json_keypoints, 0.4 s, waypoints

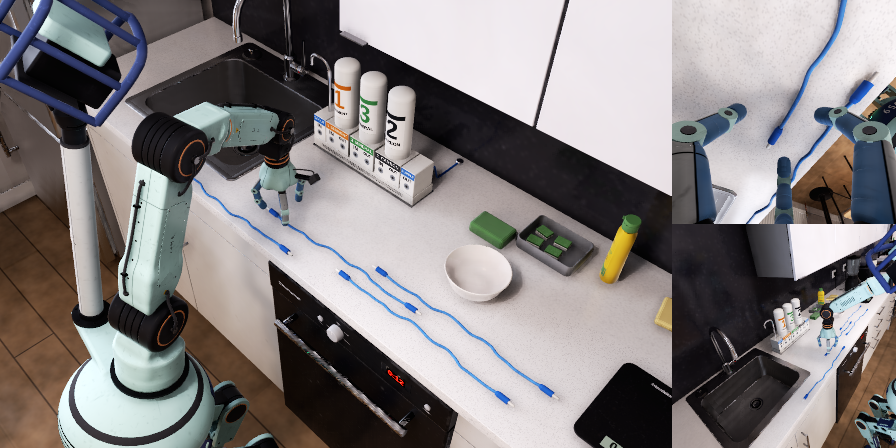R 374 158 954, 0 0 -100, -99 -14 0, 83, tips 0 -55 147, 40 23 146, -41 23 146. Base. Camera -201 -886 2080, 41 58 -71, 81 -58 0
{"arm": {"points": [373.4, 158.9, 1074.1, 424.9, 165.8, 954.3, 322.9, 150.9, 953.9], "thumb": [0.0, -55.1, 146.5], "index": [40.4, 23.3, 146.2], "middle": [-40.5, 23.4, 146.1]}, "base": [0.0, 0.0, 0.000]}

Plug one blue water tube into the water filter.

{"arm": {"points": [372.0, 157.5, 1066.4, 406.3, 162.2, 946.5, 338.8, 151.8, 946.3], "thumb": [0.0, -38.1, 140.5], "index": [23.1, 13.1, 132.4], "middle": [-23.2, 13.1, 132.4]}, "base": [0.1, 0.0, 0.000]}
